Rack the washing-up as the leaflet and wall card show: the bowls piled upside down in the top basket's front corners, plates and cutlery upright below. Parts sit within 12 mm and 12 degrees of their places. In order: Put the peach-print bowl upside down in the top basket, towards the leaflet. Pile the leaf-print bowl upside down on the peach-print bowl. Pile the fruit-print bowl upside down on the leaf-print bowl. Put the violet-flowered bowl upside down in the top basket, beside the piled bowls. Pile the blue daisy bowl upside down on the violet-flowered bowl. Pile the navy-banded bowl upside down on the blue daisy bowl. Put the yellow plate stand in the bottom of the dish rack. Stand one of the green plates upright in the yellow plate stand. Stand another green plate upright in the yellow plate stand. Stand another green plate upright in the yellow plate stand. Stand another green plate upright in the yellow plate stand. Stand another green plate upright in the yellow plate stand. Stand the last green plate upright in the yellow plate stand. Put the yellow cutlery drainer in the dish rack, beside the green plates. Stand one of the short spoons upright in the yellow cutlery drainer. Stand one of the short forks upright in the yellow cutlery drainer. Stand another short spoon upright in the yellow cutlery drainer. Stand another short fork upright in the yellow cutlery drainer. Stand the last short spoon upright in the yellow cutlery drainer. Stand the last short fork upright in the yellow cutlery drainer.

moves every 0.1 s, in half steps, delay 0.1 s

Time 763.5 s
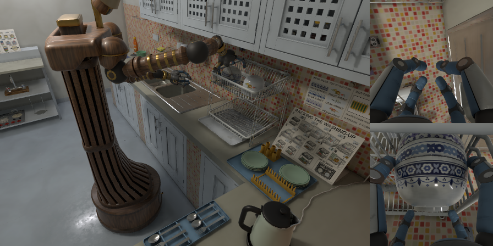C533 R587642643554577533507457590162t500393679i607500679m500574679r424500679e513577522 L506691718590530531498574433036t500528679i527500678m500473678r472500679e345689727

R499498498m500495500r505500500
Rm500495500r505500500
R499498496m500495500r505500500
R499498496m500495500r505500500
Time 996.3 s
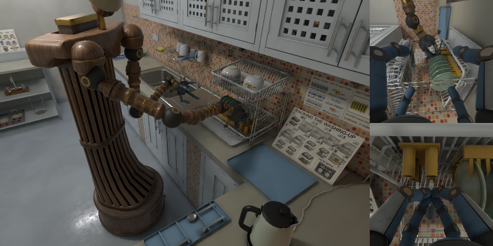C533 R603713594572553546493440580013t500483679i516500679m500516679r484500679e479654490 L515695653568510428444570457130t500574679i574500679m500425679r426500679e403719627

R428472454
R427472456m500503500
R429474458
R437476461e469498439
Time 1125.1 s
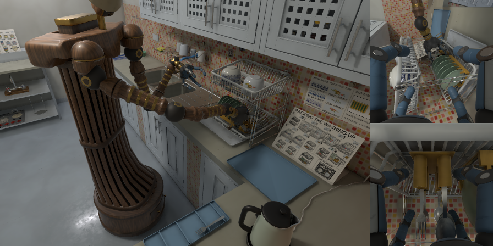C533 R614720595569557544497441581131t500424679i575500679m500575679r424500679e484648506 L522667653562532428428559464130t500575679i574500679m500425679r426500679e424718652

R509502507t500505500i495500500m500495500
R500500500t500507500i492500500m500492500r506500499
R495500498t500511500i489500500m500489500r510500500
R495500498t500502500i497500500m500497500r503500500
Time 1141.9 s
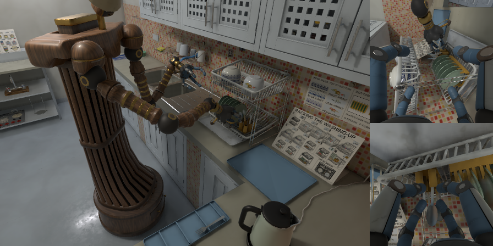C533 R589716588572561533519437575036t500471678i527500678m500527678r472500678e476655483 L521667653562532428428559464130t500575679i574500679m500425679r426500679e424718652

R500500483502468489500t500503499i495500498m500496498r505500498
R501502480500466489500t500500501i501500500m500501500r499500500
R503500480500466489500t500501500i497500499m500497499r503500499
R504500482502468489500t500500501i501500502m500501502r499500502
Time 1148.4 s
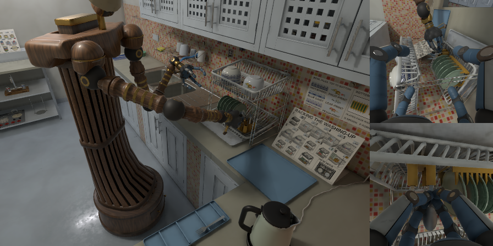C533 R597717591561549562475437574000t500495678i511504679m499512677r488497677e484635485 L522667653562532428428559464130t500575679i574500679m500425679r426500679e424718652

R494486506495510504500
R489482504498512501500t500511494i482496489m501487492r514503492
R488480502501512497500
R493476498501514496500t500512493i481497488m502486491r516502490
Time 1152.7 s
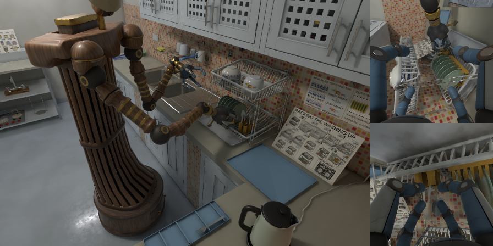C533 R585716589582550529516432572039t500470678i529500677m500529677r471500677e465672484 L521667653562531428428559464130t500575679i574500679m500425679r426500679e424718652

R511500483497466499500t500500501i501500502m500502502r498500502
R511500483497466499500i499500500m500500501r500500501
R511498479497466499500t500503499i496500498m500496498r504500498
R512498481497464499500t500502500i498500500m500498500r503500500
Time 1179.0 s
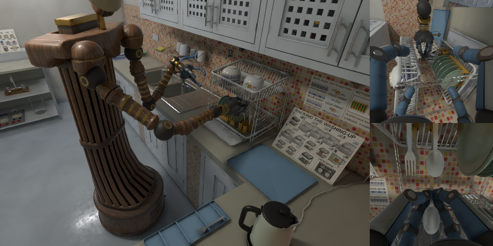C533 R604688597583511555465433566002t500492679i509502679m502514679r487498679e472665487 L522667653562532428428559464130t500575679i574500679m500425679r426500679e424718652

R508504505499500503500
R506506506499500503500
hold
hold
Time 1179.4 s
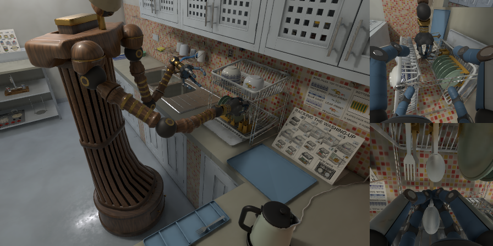C533 R607690598582513555466433566002t500492679i509502679m502514679r487498679e473664489 L522667653562532428428559464130t500575679i574500679m500425679r426500679e424718652

hold
hold
R494496496
R492496496
R492498496
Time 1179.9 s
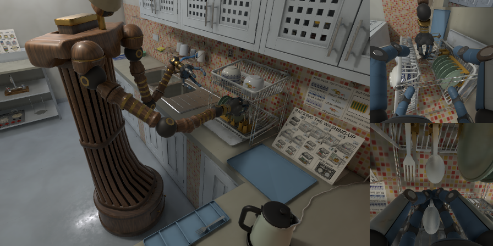C533 R606690598582513555466433566002t500492679i509502679m502514679r487498679e473664488 L522667653562532428428559464130t500575679i574500679m500425679r426500679e424718652

R494496496
R496496495
R496496495
R494496496
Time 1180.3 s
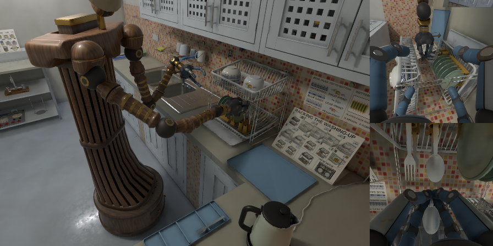C533 R606690598582513555466433566002t500492679i509502679m502514679r487498679e473664488 L521667653562532428428559464130t500575679i574500679m500425679r426500679e424718652

R494496496
R494496496
hold
R497496499
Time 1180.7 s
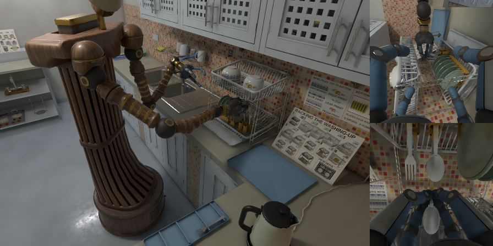C533 R605690597582513555466433566002t500492679i509502679m502514679r487498679e472663487 L521667653562532428428559464130t500575679i574500679m500425679r426500679e424718652

hold
R497496499
hold
hold
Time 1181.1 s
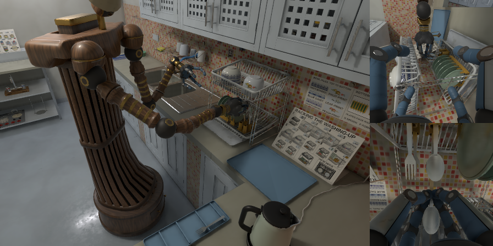C533 R605689597582513555466433566002t500492679i509502679m502514679r487498679e473663487 L522667653562532428428559464130t500575679i574500679m500425679r426500679e424718652

R497494499
R497492499
R492492496504498492500
R487492492506496483500
R481492488508496480500
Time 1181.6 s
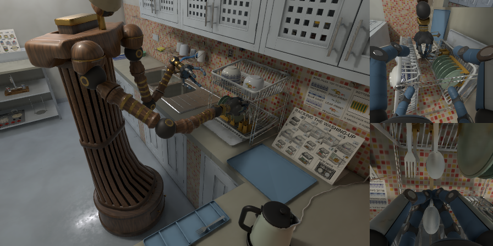C533 R605688597582509556463434565002t500492679i509502679m502514679r487498679e468671488 L522667653562532428428559464130t500575679i574500679m500425679r426500679e424718652

R477490483510500481500e434596541
R468494476510502486500e432586531
R456500471507500489500e434572511
R449500465507500491500e435558498
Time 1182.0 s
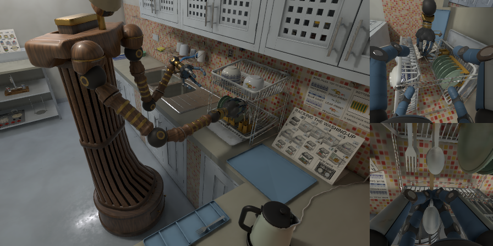C533 R599687593582497557455435561002t500492679i509502679m502514679r487498679e455687491 L521667653562532428428559464130t500575679i574500679m500425679r426500679e424718652

R447502464505500492500e437550495
R445502465504500492500e434548494
R442504468504500494500e432548495
R453510477504500494500
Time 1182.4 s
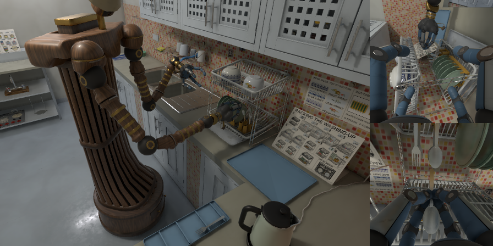C533 R587688585582491557452435559002t500492679i509502679m502514679r487498679e441696487 L521667653562532428428559464130t500575679i574500679m500425679r426500679e424718652

R472520487504498494500
R486530497504498494500
R494536502
R499532504503502497500
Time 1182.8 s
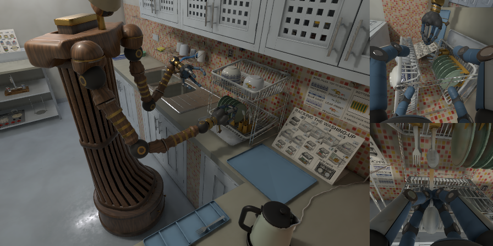C533 R583694583581487557449436557002t500492679i509502679m502514679r487498679e431706500 L521667653562532428428559464130t500575679i574500679m500425679r426500679e424718652

R505522502
R501512502
R499500498
hold
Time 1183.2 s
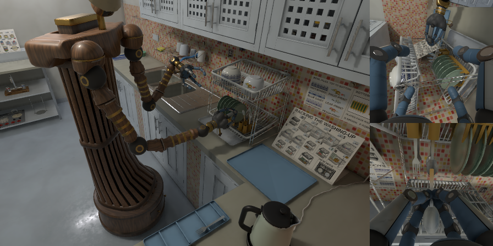C533 R584698584581485556449436557002t500492679i509502679m502514679r487498679e429708506 L522667653562532428428559464130t500575679i574500679m500425679r426500679e424718652

hold
hold
hold
R501496502505502502500
R503498508510504505500
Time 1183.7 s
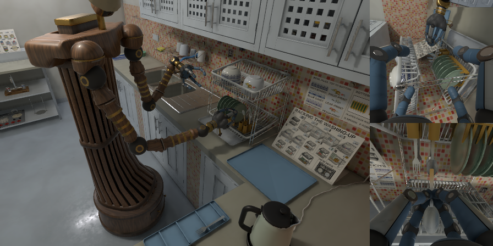C533 R584698584582485555450434556002t500492679i509502679m502514679r487498679e429708507 L521667653562532428428559464130t500575679i574500679m500425679r426500679e424718652

R503498508508504504500
R502496506
R503496503
R504496501
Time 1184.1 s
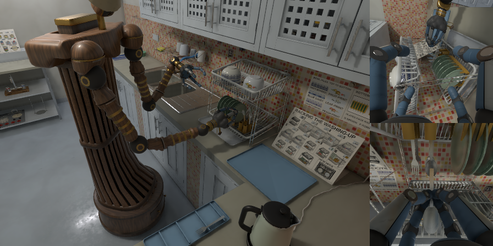C533 R586698586583485553452432555002t500492679i509502679m502514679r487498679e430708510 L521667653562532428428559464130t500575679i574500679m500425679r426500679e424718652

R505496502
R508496504
R508496504
R506494504
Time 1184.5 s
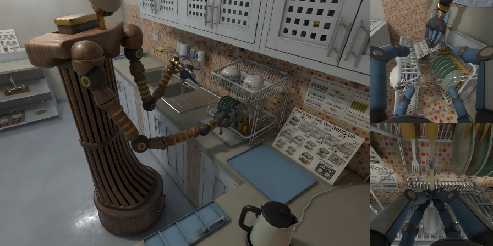C533 R588698587583484554452432555002t500492679i509502679m502514679r487498679e432707511 L522667653562532428428559464130t500575679i574500679m500425679r426500679e424718652

R507494502
R507496502
R508498504
R507496502
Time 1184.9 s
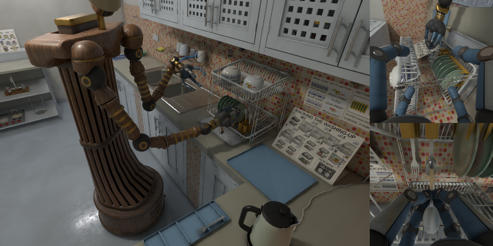C533 R590697588583484554452432555002t500492679i509502679m502514679r487498679e434706513 L521667653562532428428559464130t500575679i574500679m500425679r426500679e424718652

R504496499
hold
hold
hold
R500498500
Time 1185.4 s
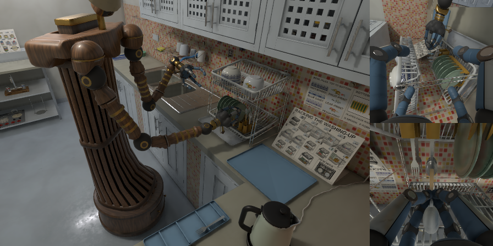C533 R591697588583485553452432555002t500492679i509502679m502514679r487498679e435706513 L521667653562532428428559464130t500575679i574500679m500425679r426500679e424718652

R503498501
R503496501
R502496499
R500498500
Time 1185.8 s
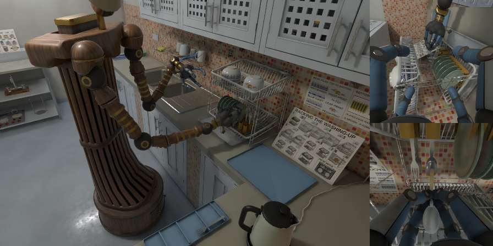C533 R592697589583485554452432555002t500492679i509502679m502514679r487498679e436705514 L522667653562532428428559464130t500575679i574500679m500425679r426500679e424718652

R500498500
R501498502
hold
R500498500
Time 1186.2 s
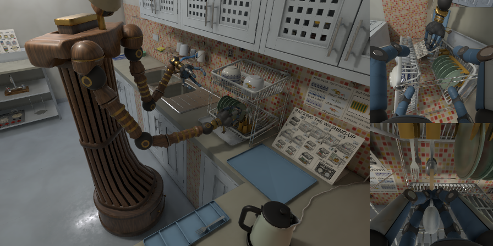C533 R592697589583484554452432555002t500492679i509502679m502514679r487498679e436705514 L522667653562532428428559464130t500575679i574500679m500425679r426500679e424718652

R499496498
hold
R497496499
hold
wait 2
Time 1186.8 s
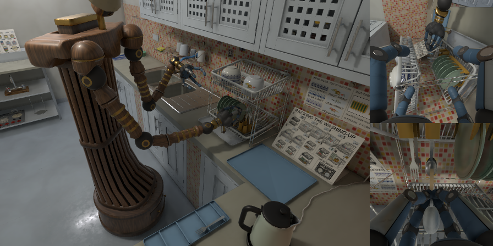C533 R593697590583485553452432555002t500492679i509502679m502514679r487498679e437705515 L522667653562532428428559464130t500575679i574500679m500425679r426500679e424718652

hold
R499498498
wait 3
R498496501
hold
R497498499
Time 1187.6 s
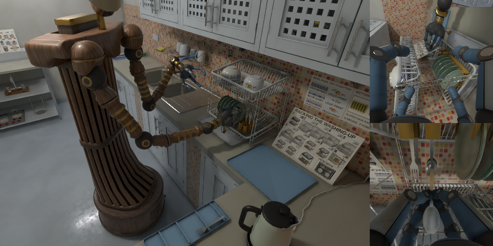C533 R593697590583485553452432555002t500492679i509502679m502514679r487498679e437704515 L521667653562532428428559464130t500575679i574500679m500425679r426500679e424718652

hold
hold
hold
R488496491499500503500
R480494486497498503500
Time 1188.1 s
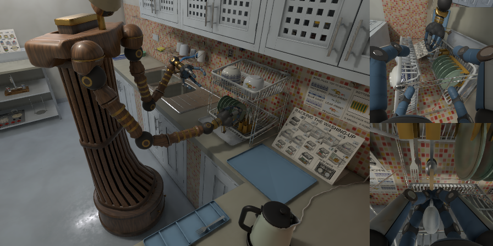C533 R592697590583486554452432555002t500492679i509502679m502514679r487498679e436705513 L522667653562532428428559464130t500575679i574500679m500425679r426500679e424718652

R480492486495498504500
R481496488492498507500
R481492490492498507500
R481494488491498505500
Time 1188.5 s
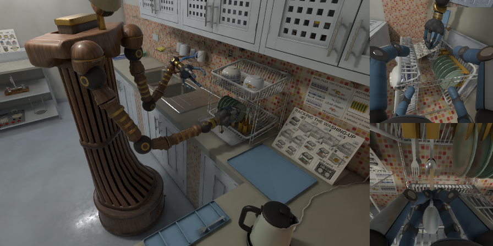C533 R588697587583492555455432558002t500492679i509502679m502514679r487498679e438701498 L521667653562531428428559464130t500575679i574500679m500425679r426500679e424718652

R481502490490496508500
R488504491491496512500
R495504493490498514500
R499504496488498515500
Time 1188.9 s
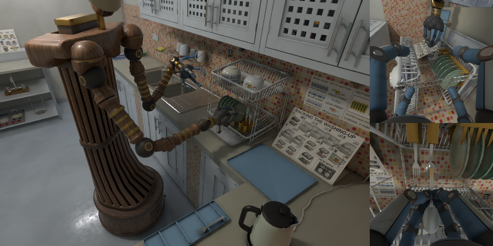C533 R586698586583502556459433562002t500492679i509502679m502514679r487498679e448688480 L521667653562531428428559464130t500575679i574500679m500425679r426500679e424718652

R501502497489498517500i477498485
R502500499488498519500e575390456
R496496499504500494500
hold
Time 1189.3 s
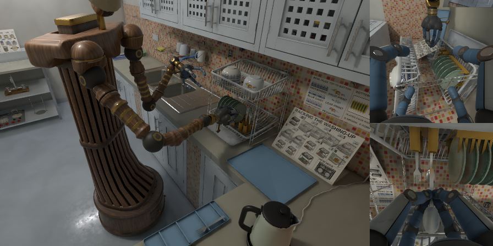C533 R587698586582511556464433565002t500492679i509502679m502514679r487498679e456676472 L522667653562532428428559464130t500575679i574500679m500425679r426500679e424718652

hold
hold
R499498496499500498500
hold
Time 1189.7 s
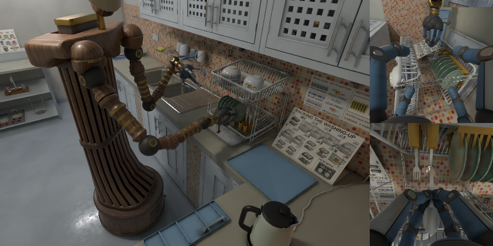C533 R586699585583506556461433564002t500492679i509502679m502514679r487498679e451683476 L521667653562532428428559464130t500575679i574500679m500425679r426500679e424718652

hold
hold
R499496503495502510500
R501498504490502519500e566408465
R504502501487502524500
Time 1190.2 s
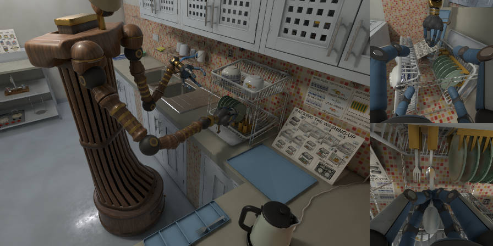C533 R586698586583511555465433566002t500492679i509502679m502514679r487498679e458674472 L521667653562531428428559464130t500575679i574500679m500425679r426500679e424718652

R501506502486504526500e570390483
R503504503486504526500
R503504508486502526500
R508506504485502524500
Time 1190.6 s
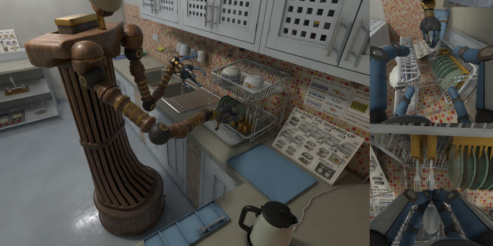C533 R587701586580531551479434572002t500492679i509502679m502514679r487498679e472651470 L522667653562532428428559464130t500575679i574500679m500425679r426500679e424718652

R510510505487500522500
R508506505491500516500
R503500501495500508500
hold
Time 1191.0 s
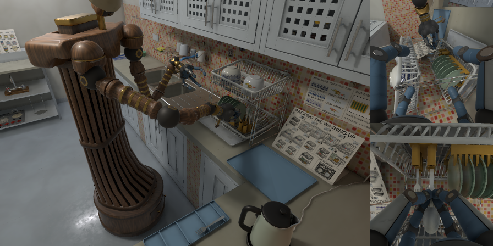C533 R590704588575545548488438578002t500492679i509502679m502514679r487498679e480635474 L522667653562532428428559464130t500575679i574500679m500425679r426500679e424718652

hold
hold
hold
hold
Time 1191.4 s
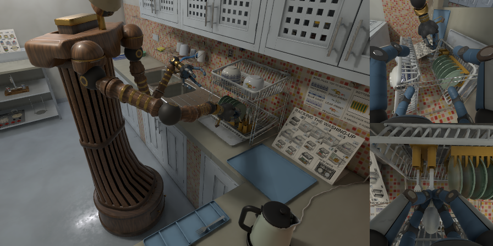C533 R589704587575546547489438578002t500492679i509502679m502514679r487498679e480635474 L521667653562532428428559464130t500575679i574500679m500425679r426500679e424718652

R498498501
hold
hold
R497498499
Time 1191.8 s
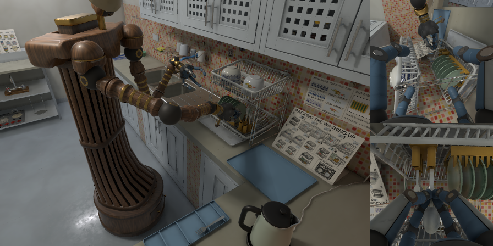C533 R590704588575546547489438578002t500492679i509502679m502514679r487498679e480635475 L522667653562532428428559464130t500575679i574500679m500425679r426500679e424718652

R500504500497496503500
R505510502492492507500
R510510503488492509500
R508508505490494512500
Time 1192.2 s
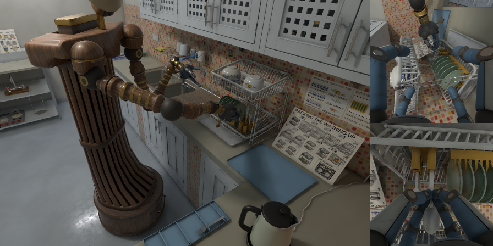C533 R591706589571552548487442581002t500492679i509502679m502514679r487498679e484627479 L522667653562532428428559464130t500575679i574500679m500425679r426500679e424718652

R510504505490498514500
R510504505490500514500
R506508506490500514500
R506510504491500512500
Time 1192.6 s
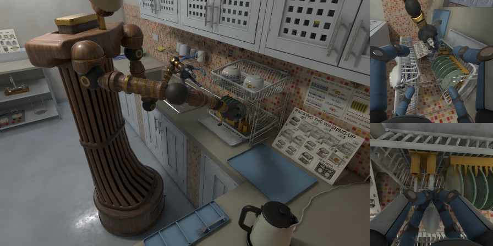C533 R593709590564562545492446584002t500492679i509502679m502514679r487498679e489612490 L522667653562532428428559464130t500575679i574500679m500425679r426500679e424718652

R505514502493500509500
R505516502495500508500
R505514502496500506500
R503514501498500505500
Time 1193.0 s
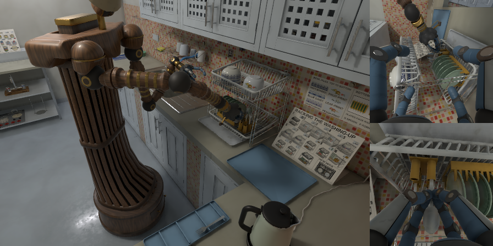C533 R595713591561567543495449586002t500492679i509502679m502514679r487498679e491605500 L522667653562532428428559464130t500575679i574500679m500425679r426500679e424718652

R501514502
R501512502497500503500
R496508501
hold
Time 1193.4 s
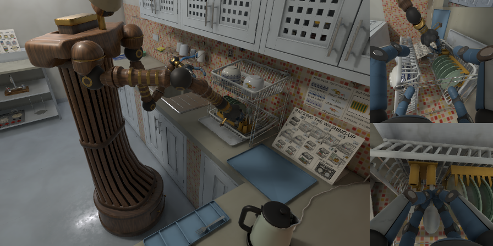C533 R596715592559569542496450587002t500492679i509502679m502514679r487498679e492604506 L522667653562532428428559464130t500575679i574500679m500425679r426500679e424718652

R495500498
hold
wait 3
R495498498
hold
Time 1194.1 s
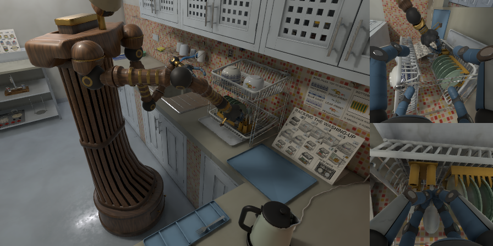C533 R596716592559569542496451587002t500492679i509502679m502514679r487498679e492604506 L522667653562532428428559464130t500575679i574500679m500425679r426500679e424718652

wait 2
Rt500511492i481498487m498481488r518502488
Rt500499497i495498494m498493494r506502494
Rt500485501i512498499m498507498r492502499
Rt500484501i518498500m498513500r487503500
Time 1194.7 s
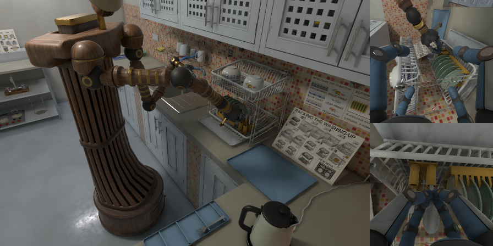C533 R596716592559569542496451587005t500490678i510501678m502514678r486497678e492604506 L522667653562532428428559464130t500575679i574500679m500425679r426500679e424718652

Rt500485501i516499501m498514501r486503501
hold
Rt500497500m500504501r496500501
Rm500500501
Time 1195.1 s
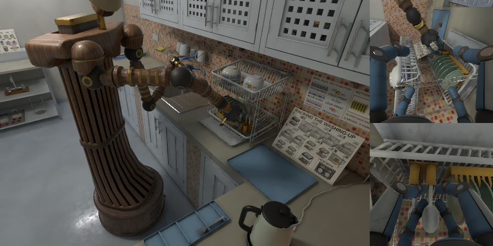C533 R596716592559569542496451587034t500474678i526500679m500528678r472500678e492604506 L522667653562532428428559464130t500575679i574500679m500425679r426500679e424718652

Rr501500500
Rr501500500
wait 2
R492500495
R484504491
R481508488
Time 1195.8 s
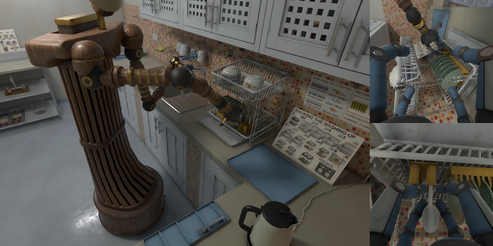C533 R595716591559569542496451587034t500473679i527500679m500527679r473500679e492604504 L522667653562532428428559464130t500575679i574500679m500425679r426500679e424718652

R480508486
R477506485501500497500
R473500484504500494500
R471496485507500491500
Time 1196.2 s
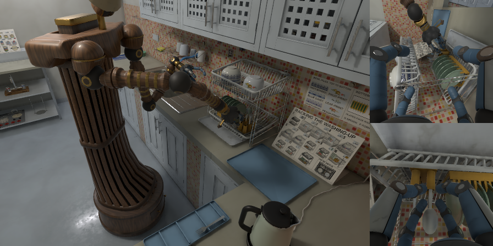C533 R591718588560568542496450587034t500473679i527500679m500527679r473500679e490610494 L522667653562532428428559464130t500575679i574500679m500425679r426500679e424718652

R472492482510500486500
R479492484509500488500
R490494491
hold
